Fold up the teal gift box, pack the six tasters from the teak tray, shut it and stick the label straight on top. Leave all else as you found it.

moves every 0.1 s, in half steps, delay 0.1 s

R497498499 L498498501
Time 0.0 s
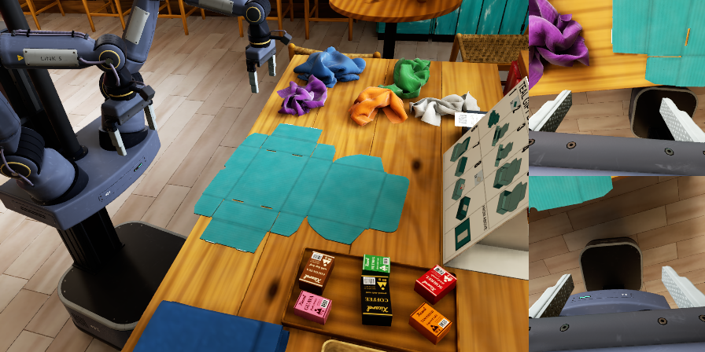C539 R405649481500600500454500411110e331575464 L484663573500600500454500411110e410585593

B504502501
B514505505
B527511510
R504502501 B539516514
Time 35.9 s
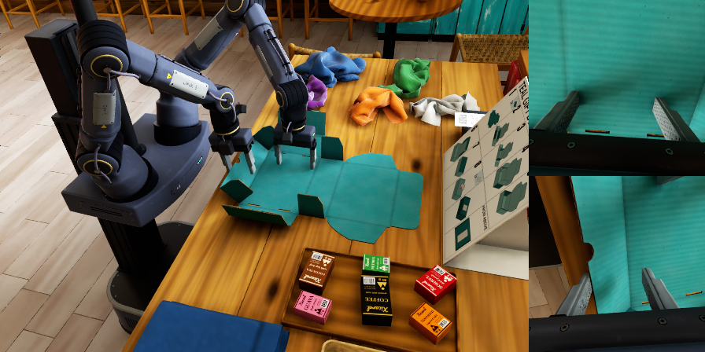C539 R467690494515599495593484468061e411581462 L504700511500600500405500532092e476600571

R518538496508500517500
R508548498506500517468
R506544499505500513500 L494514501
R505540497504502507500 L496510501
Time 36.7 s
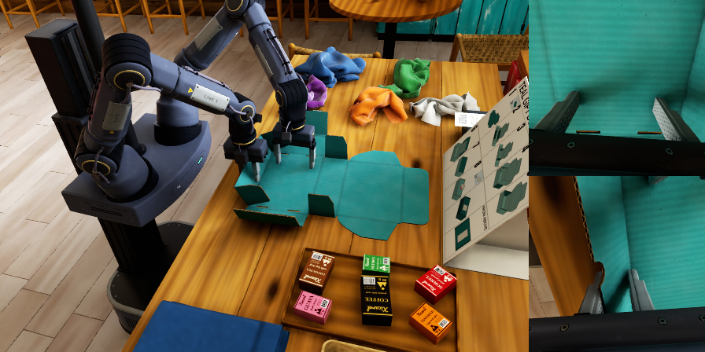C539 R472697493504600499595496468024e421588459 L504699511500600500406500533092e475599571

R484524501502502510490
R484522501502502510491
R486518501502502508491
R490512500501502506494
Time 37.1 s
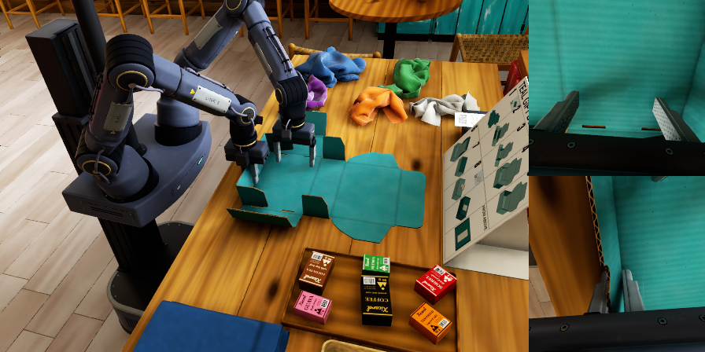C539 R472699493503600499595497468012e422588460 L504698511500600500406500533092e475598571

R490508500501502506495
L498496500
L498472502
L499442504
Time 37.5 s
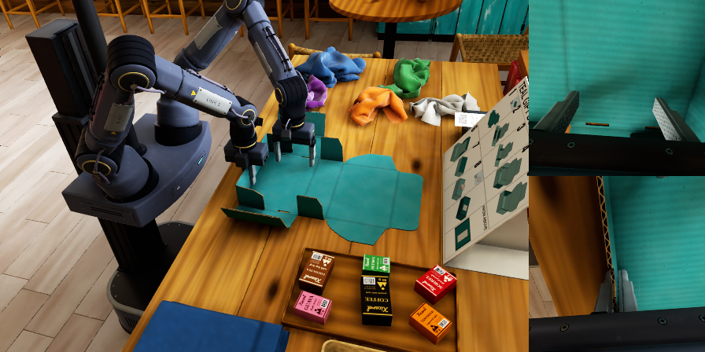C539 R471700493501600499595499468003e423589459 L504698511500600500406500533092e474598571

L503416504
L509402502502500500495
L538416504
L571444508500498500490
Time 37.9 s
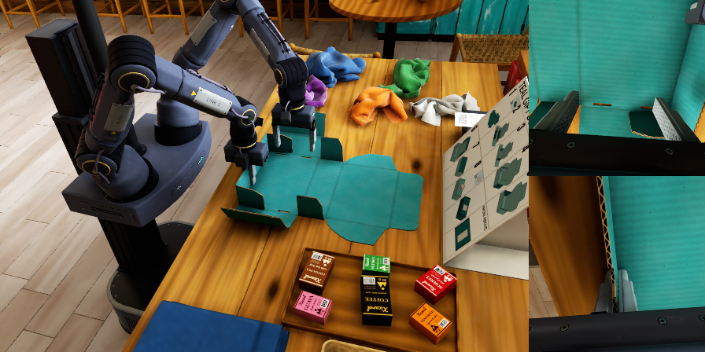C539 R471700493501600500595499468003e423589459 L505682512500600500406500533092e469593575

L592476511
L599492512e544546485
L586518511
L567546508
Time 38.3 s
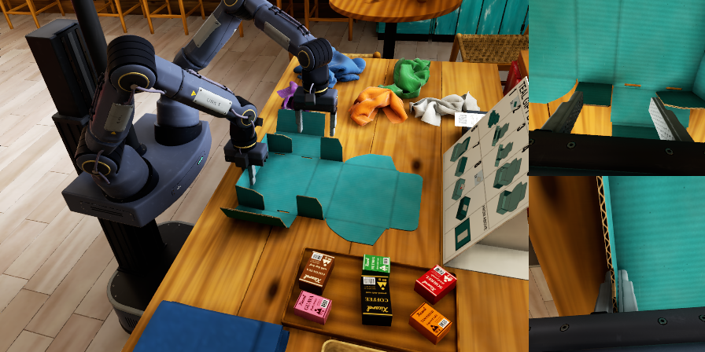C539 R471700493501600500595499467003e423589459 L523674513500600500405500532082e475598573

L542566504
L515570501500500498503
L493554504
L479532508
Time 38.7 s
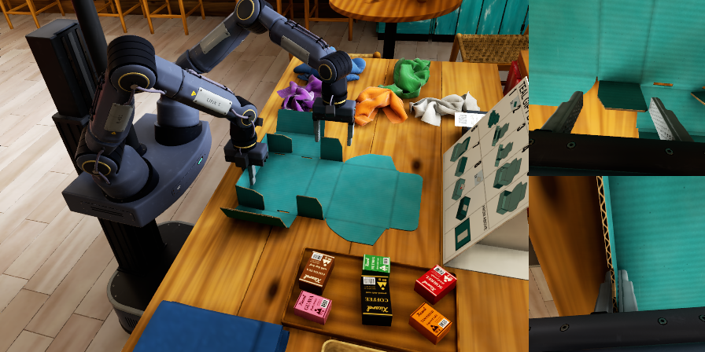C539 R471700493501600500595499467003e423589459 L532686514500600500405500532082e481607570

L472498512
L466472513500498500495
L460458513
L452460514
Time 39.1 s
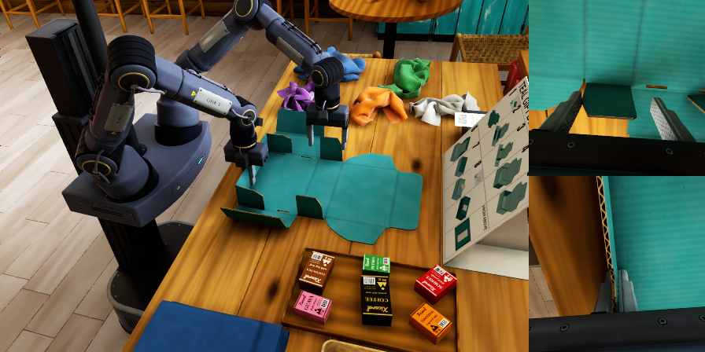C539 R471700493501600500595499468003e423589459 L528687517500600500405501532086e479603574

L444470516500502502504
R500506500500502500490 L438482517
L437492519
L437500519
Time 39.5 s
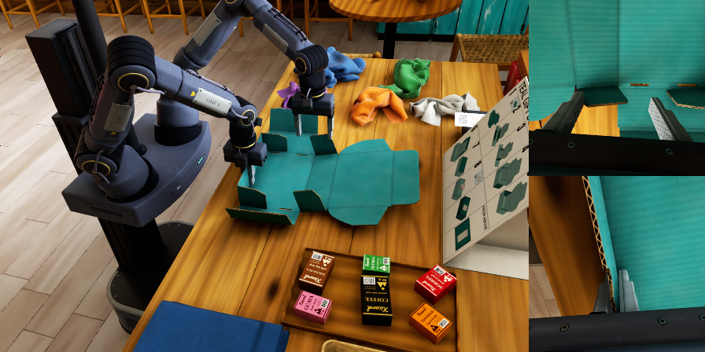C539 R470700493500600500595500468005e423589459 L518680520502600499405502532081e472595579

L441512519
L448524517
L457534517504498509500
L461540518
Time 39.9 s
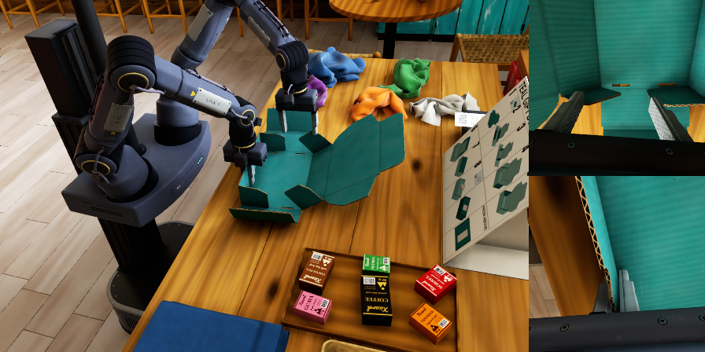C539 R470700493500600500595500469005e423589459 L508679522505600498406506532081e465590584

L471540518
hold
hold
hold
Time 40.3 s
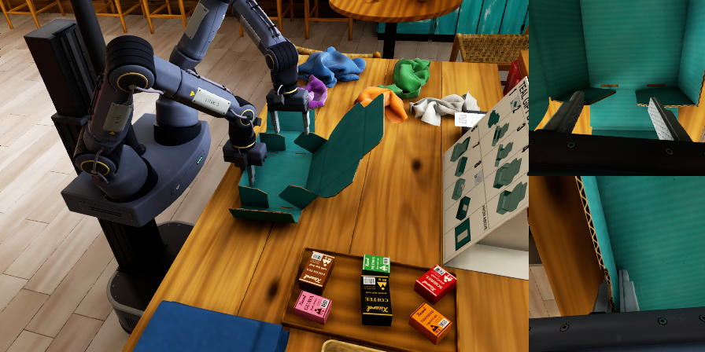C539 R470700493501600500595499469005e423589459 L503679523507600497406507532080e463588585

R502506500500496502500 L495520507505496515500
R502506500500488502500 L495506505505492515478
R500506502 L496504501
R500506502500500500500 L496504501
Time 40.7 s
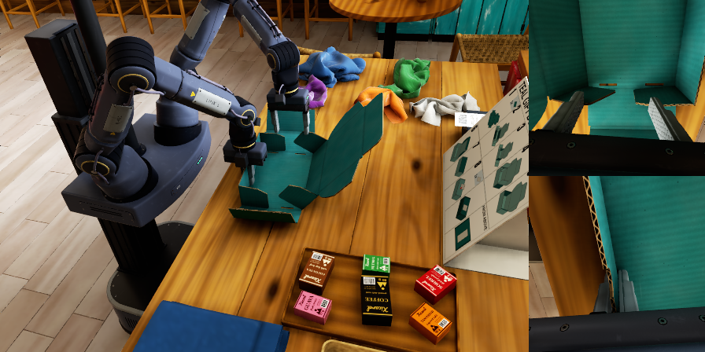C539 R470700493500600500597500474004e423589459 L503679524504600498405504530080e463588585

hold
hold
hold
R500506502500502500500 L494504501500498502500
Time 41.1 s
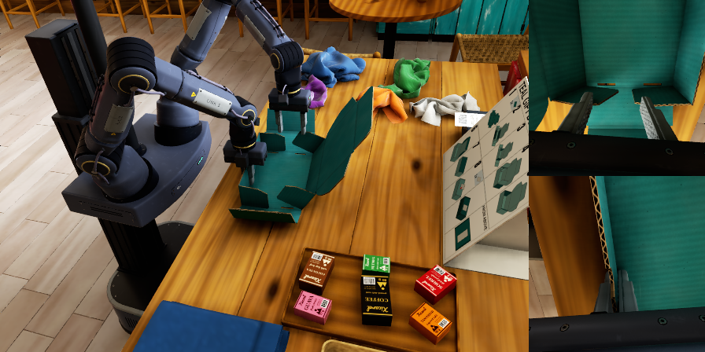C539 R470700493500600500597500476003e423589458 L503679524501600500404501529058e464589584

R500506502500498500500 L489506504500496502500
R500506502500494500500 L481510508500492502500
R500506502500496500500 L478512511500492502500
L474516514500492502500
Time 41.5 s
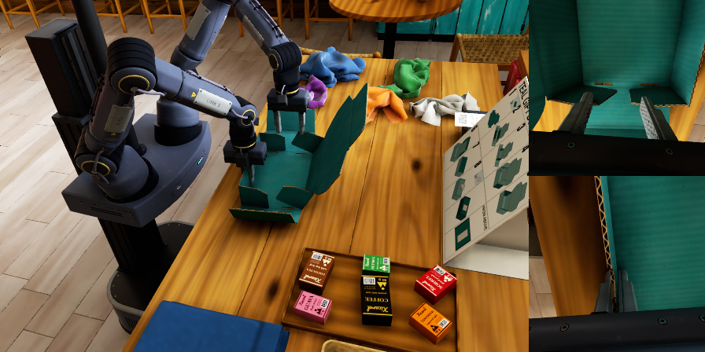C539 R470700493500600500598500479003e423589458 L502680524501600499404501526058e463588585

L474516514500492502500
L474518514500494502500
L473518510500496502500
L475516509
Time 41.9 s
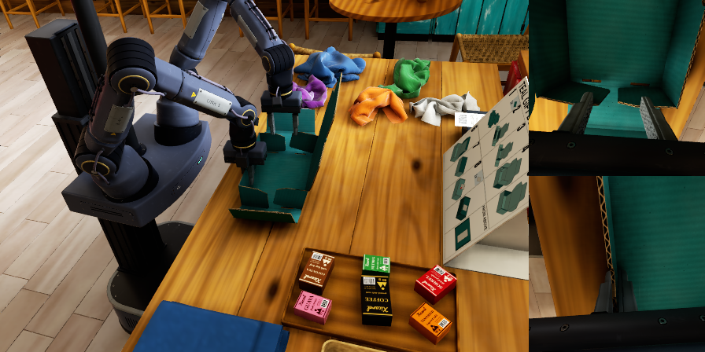C539 R470700493500600500598500479003e423589458 L497682527501600499402501521058e461586586

L483508506
hold
hold
hold
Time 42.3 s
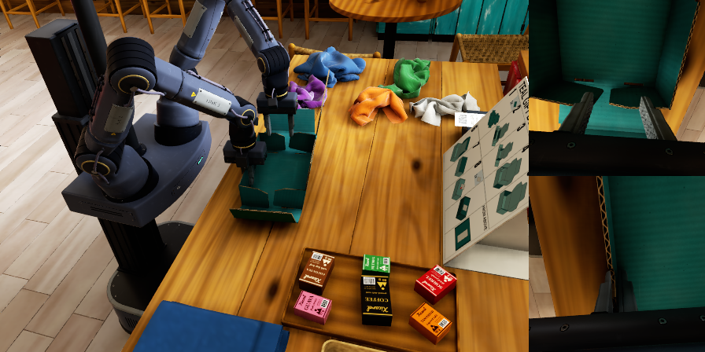C539 R470700493500600500598499480003e423589458 L494683528501600499402502520057e459586587

R498506502500500500537 L494508501500500502493
hold
hold
hold
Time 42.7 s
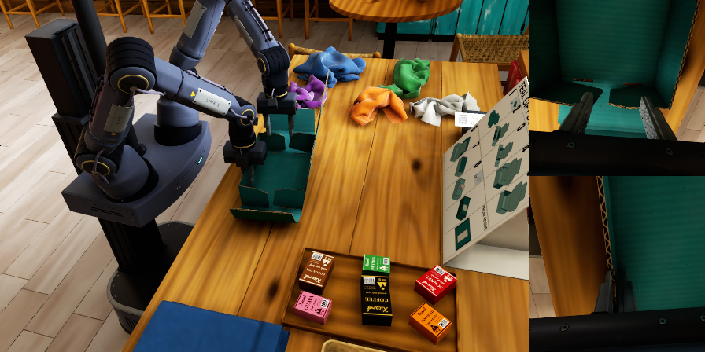C539 R470700493501600500598499480005e423589458 L494683528501600500402501520058e459586587

hold
L498506500500500500500
hold
hold
R500496500
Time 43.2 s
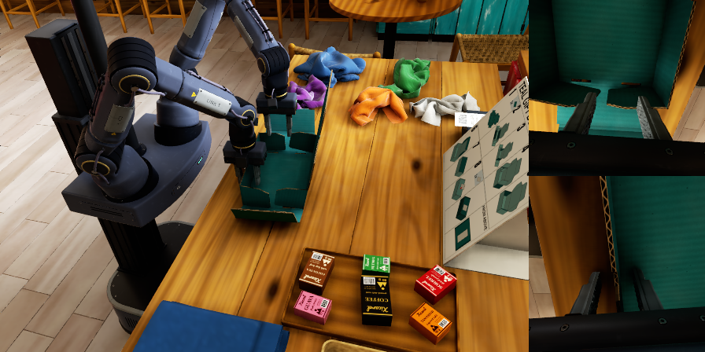C539 R470700494500600500598500480039e423589459 L494683528500600500402500520050e459586587

R500468500 L498508500501500506500
R500434500 L498508500502500512500
R500406498500500500500 L498508500503500514500
R499396496500502502500 L498510500501500514500
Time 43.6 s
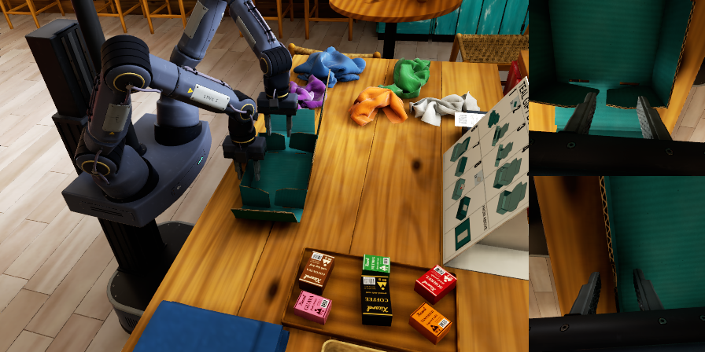C539 R471694494501600500598499480040e420587458 L493683528496600501402496520050e461587586

R499402486500510502500 L500510500501500512500
R498414472500518500500 L500510500502500510500
R500446459502528500500
R502474453502536500500 L496506499500500502500
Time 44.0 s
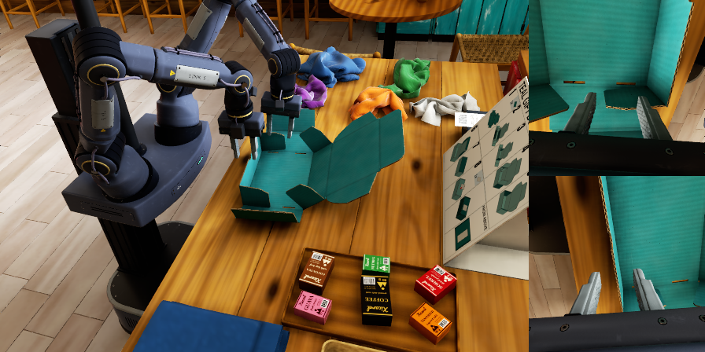C539 R471673490500600500596500473040e408582456 L494684528487599503403487520050e464589585

R503490446502540500500
R503494446500538500500
R503494446500538502500
R503496448502540502500
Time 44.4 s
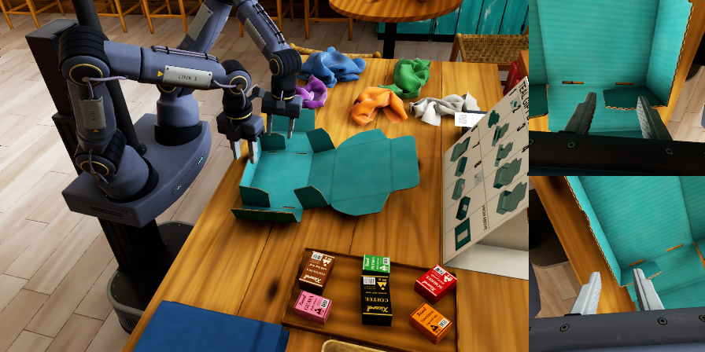C539 R471669480501600501586500448040e403581454 L493684528486599503403486520050e465589585

R503496448502540500500
R503496446502540500500
R503494446502540500500
R504494450502538500500
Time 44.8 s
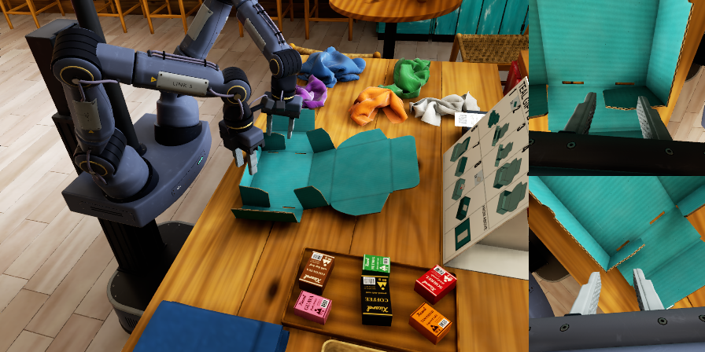C539 R472669468501600503567502426040e401581452 L493684528486599503403486520050e465589585

R501494449500538502500
R501494449500538502500
R501494447502538502500
R503494448502540502500
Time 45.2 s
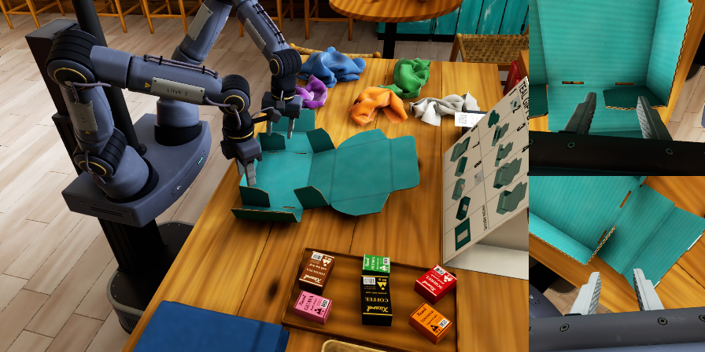C539 R473668457501600504543503410040e400581451 L493684528486599503403486520050e465589585

R503492448502540502500
R504492450500538502500
R501494449500538502500
R501498447502538502500
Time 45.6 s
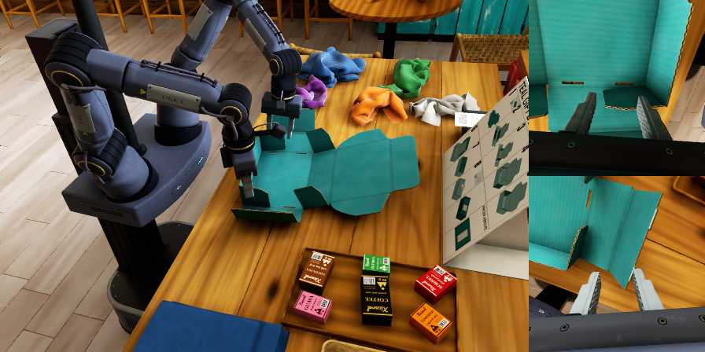C539 R474666446501600505516505401040e400582450 L493684528486599503403486520050e465589585

R501502445502540502500
R501510447502538502500
R501544455506528501500
R498576462508516498500
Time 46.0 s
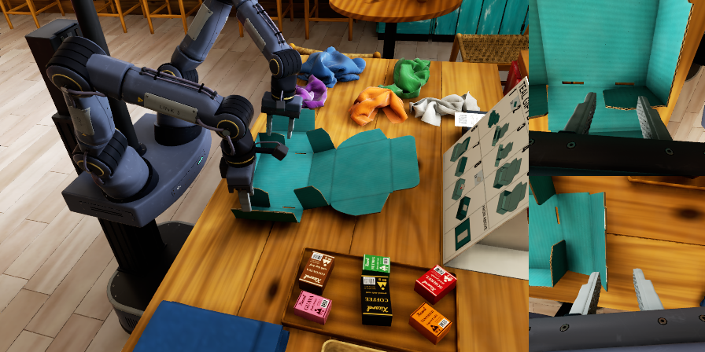C539 R475667435501600507487507401040e402583448 L493684528486599503403486520050e465589585

R494582473508508498500
R494568483508502498500
R496540493
hold
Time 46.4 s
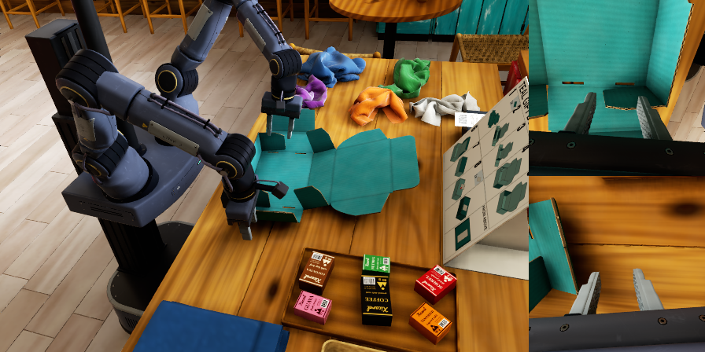C539 R474683428502599513479513403040e407588442 L493684528486599503403486520050e465589585

hold
R498498500
R498494500
R498468502
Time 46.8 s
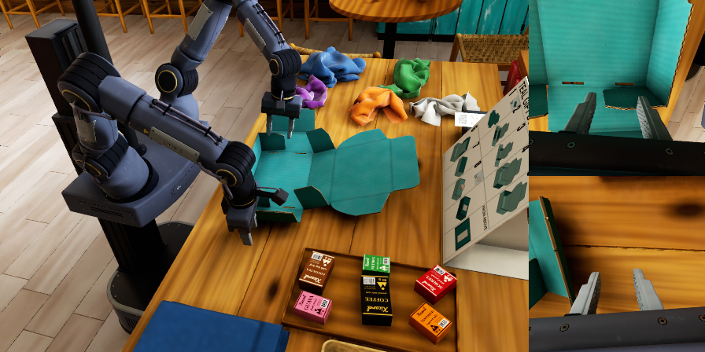C539 R474685428502599514480514403040e407589442 L493684528486599503403486520050e465589585

R500438508500498498500
R497430523498488498500
R494440538497476496503
R492466551497466496500
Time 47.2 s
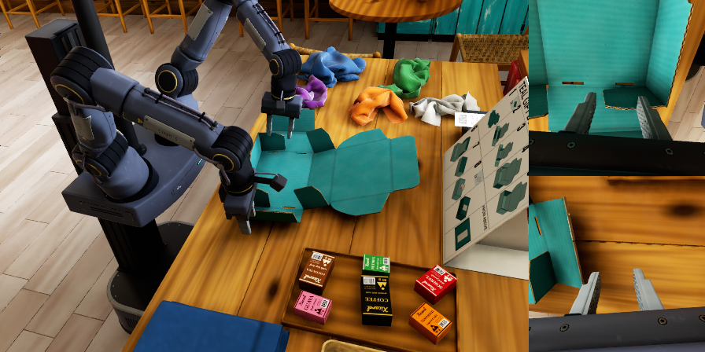C539 R474675430503599513483513402040e403586444 L493684528486599503403486520050e465589585

R495488556495462497500
R500500559495462497495
R500500559495462497500
R496498558497462496500
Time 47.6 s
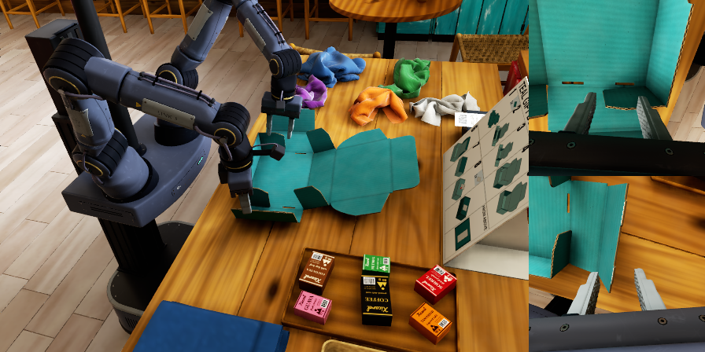C539 R473671441502599511509510401043e400583447 L493684528486599503403486520050e465589585

R493496555497462496496
R494498557495460497500
R494500557495460497500
R495500556495462497500
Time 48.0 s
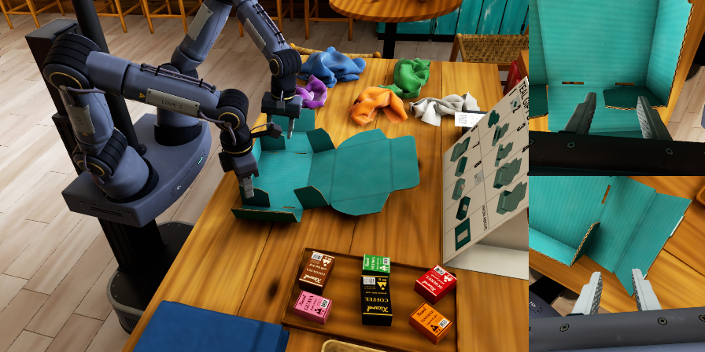C539 R473670453502600508538507408037e399582449 L493684528486599503403486520050e465589585

R497498556498462498500
R500498557498460498500
R498500558496462499503
R495498556496462499500
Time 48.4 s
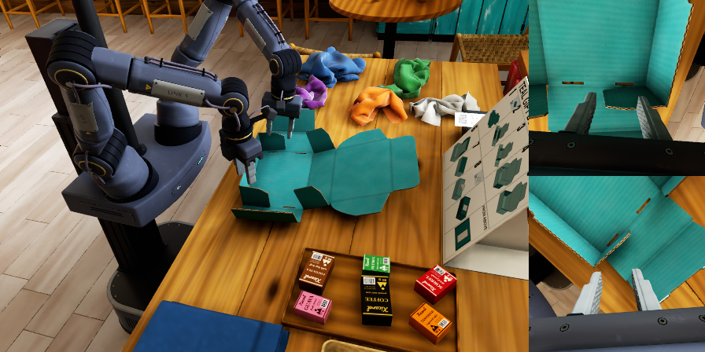C539 R472670464501600506562504422037e400581451 L493684528486599503403486520050e465589585

R493498555496460499497
R493498555498460498500
R494498557498460498500
R495498556496462499500
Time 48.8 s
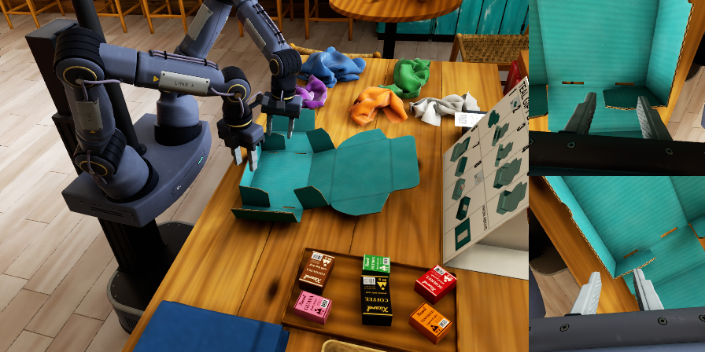C539 R472670476501600503582501443040e402581453 L493684528486599503403486520050e465589585

R497500556496462501500
R498506560496460501500
R499520562498464500497
R503548561498474500507
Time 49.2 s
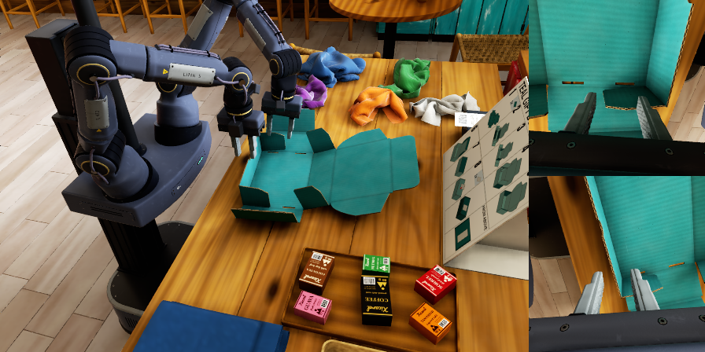C539 R471671488500600501595500469034e406581456 L493684528486599503403486520050e465589585

R507572552500486500495
R505586532
R500584510500500498492
R498582502
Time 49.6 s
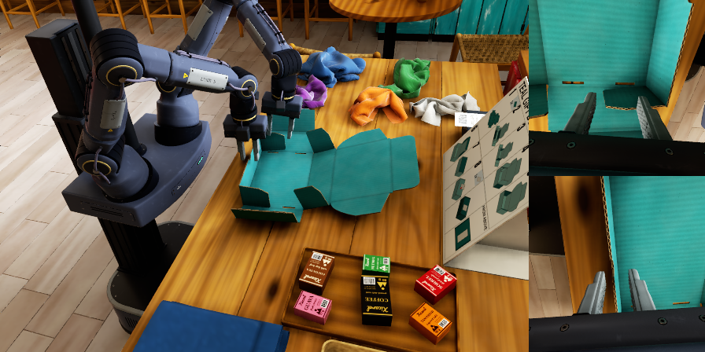C539 R472685498500600500598500481026e418585460 L493684528486599503403486520050e465589585

R496572503
R496546503
hold
hold
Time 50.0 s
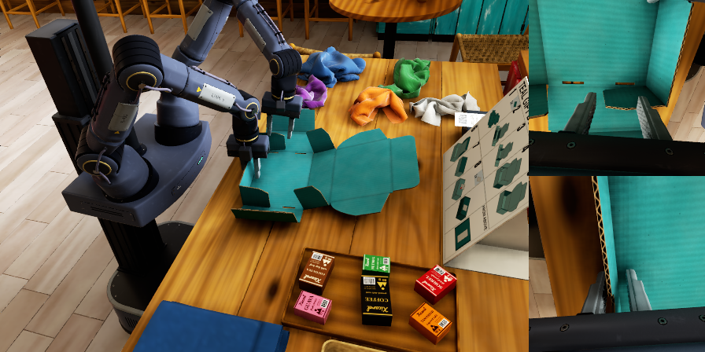C539 R472699499500600500598500481023e426590462 L493684528486599503403486520050e465589585

R500498498500500500478
hold
R498498500
hold
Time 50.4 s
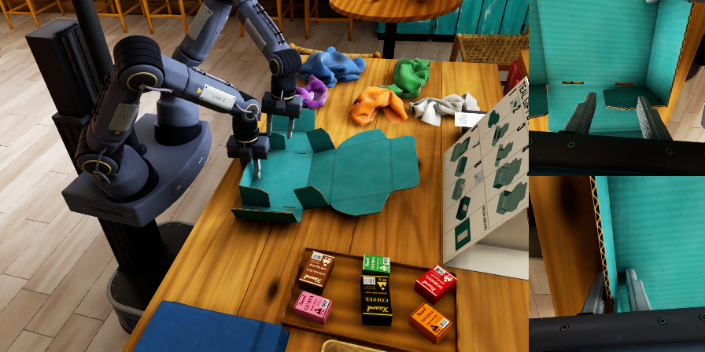C539 R472699499500600500598500481016e426590462 L493684528486599503403486520050e465589585

hold
hold
R500500500 L498498500
R500506500 L500470500
R498510498 L509440496500500498514
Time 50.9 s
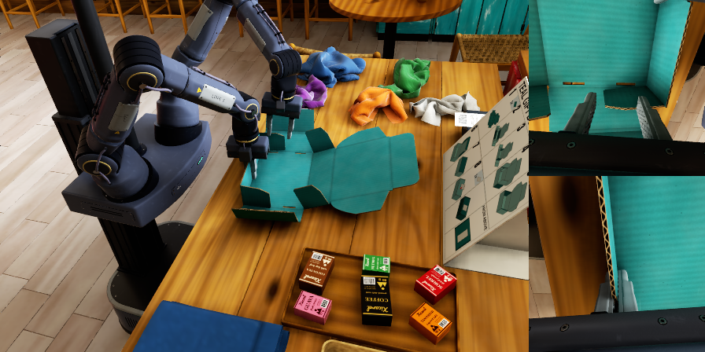C539 R472699499500600499598500482003e426590462 L493684528486599503403486520050e465589585

R496512499 L545438491498500492500
L583458487498500488530
L603480486497498486500
L605492486497498486538
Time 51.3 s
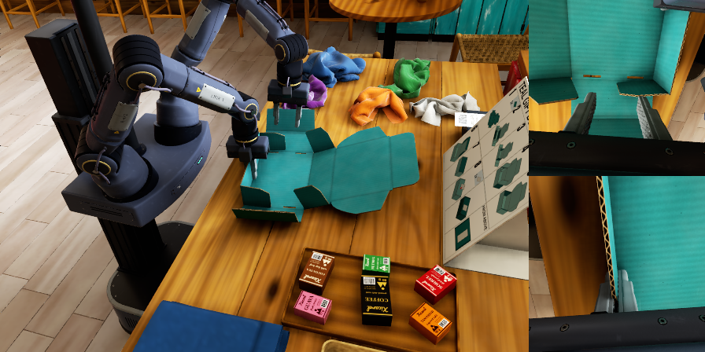C539 R472699499501600499598499481003e426590462 L502674527491600502403491520050e464589585

L590506489498498488500
L566514492498498490500e532528485
L534512497e519518494
L510504498499500496500e506506499
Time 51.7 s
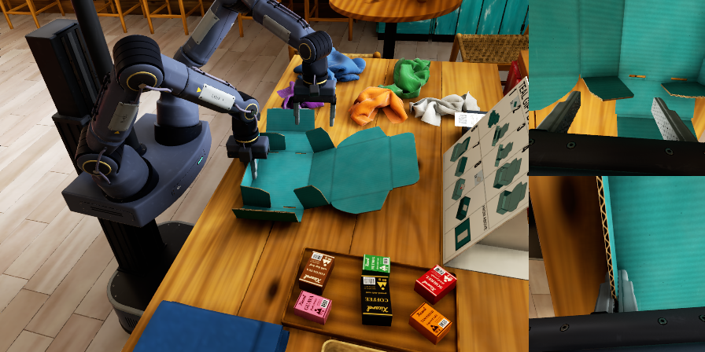C539 R472699499501600499598499481003e426590462 L521674524499600500402499519088e471595580

L500498498
hold
hold
hold
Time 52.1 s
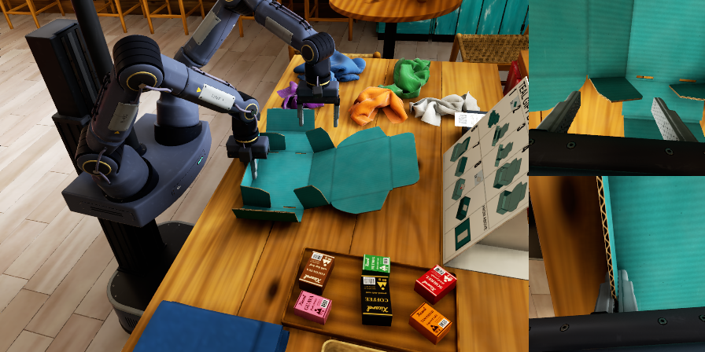C539 R472699499501600499598499481003e426590462 L523675524500600500402500519088e472595580

hold
L498500498
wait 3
L498528502
L495554505
L484552510
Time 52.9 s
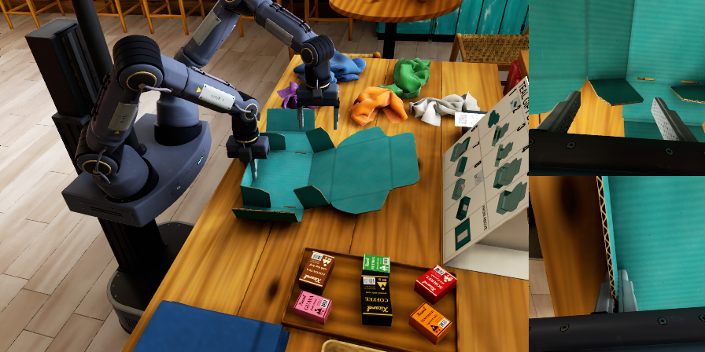C539 R472699499501600499598499481003e426590462 L522679524500600500402500519088e472596580

L473526510
L463500510
L455484509500498500503
L449482511
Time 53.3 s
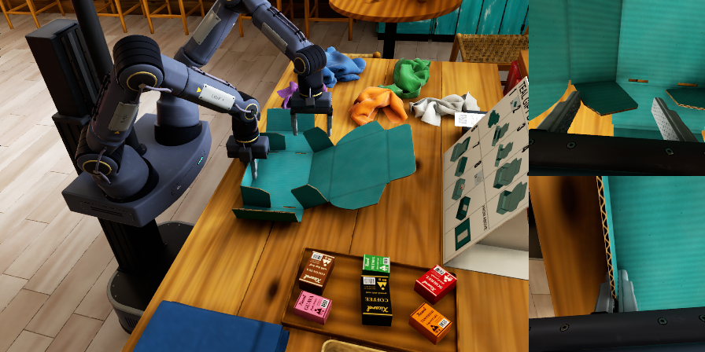C539 R472699499501600499598499481003e426590462 L517683526501600500402501519089e471595582

L449486511500500502493
L447496511
L445502512500500502488
L451510508
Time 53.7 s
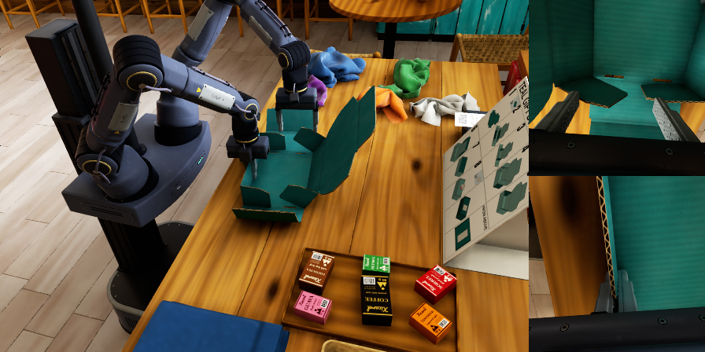C539 R472699499501600499598499481003e426590462 L506681528501600499402501518092e465590586

L460514506
L466518505
L470518504
L480514502
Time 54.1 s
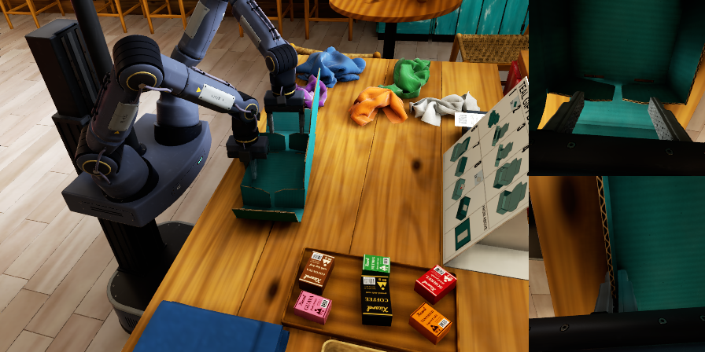C539 R472699499501600499598499481003e426590462 L499683530501600499402501518079e461587587

hold
hold
R498512498501502504531
hold
